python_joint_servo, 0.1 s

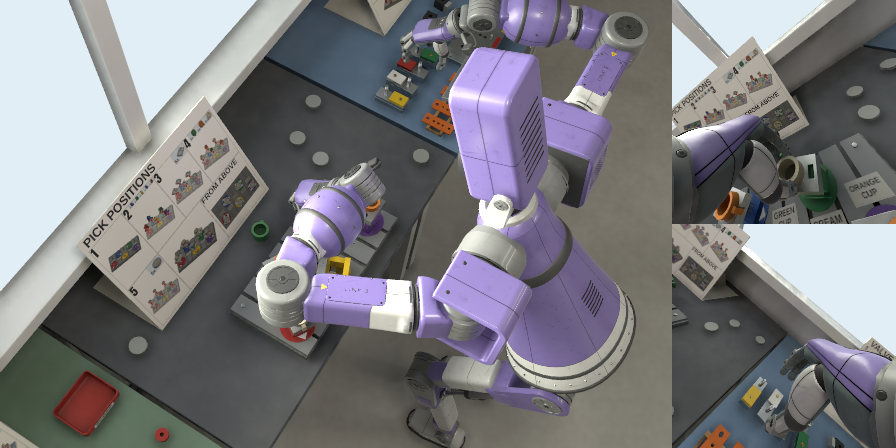R joints 109 98 -78 119 83 -54 15, 439 -391 183, 0 0 -100, 98 18 0, 63, tips 15 8 125, 23 86 125, 6 86 126, -10 40 66. L joints 118 32 -100 126 47 -94 105, 464 55 116, 0 4 -100, -99 -16 -1, 31, tips 14 -23 124, 24 -69 125, 6 -68 125, -10 -43 56. Torso joints 395. Base. Camera 32 742 1623, 22 -40 -89, -85 -52 2
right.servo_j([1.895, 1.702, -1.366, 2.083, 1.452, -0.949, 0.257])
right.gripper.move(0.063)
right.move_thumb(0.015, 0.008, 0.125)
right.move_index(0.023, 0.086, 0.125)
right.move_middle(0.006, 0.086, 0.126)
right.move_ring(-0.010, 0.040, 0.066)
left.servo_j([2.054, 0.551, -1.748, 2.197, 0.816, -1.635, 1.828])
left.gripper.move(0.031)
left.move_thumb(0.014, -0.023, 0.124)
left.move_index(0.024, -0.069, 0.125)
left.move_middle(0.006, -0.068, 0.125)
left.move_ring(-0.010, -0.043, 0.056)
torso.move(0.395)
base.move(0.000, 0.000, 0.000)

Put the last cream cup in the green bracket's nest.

right.move_middle(0.006, 0.087, 0.126)
left.servo_j([2.037, 0.577, -1.744, 2.204, 0.799, -1.601, 1.832])
left.gripper.move(0.016)
left.move_thumb(0.018, -0.056, 0.112)
left.move_index(0.021, -0.050, 0.119)
left.move_middle(0.005, -0.052, 0.119)
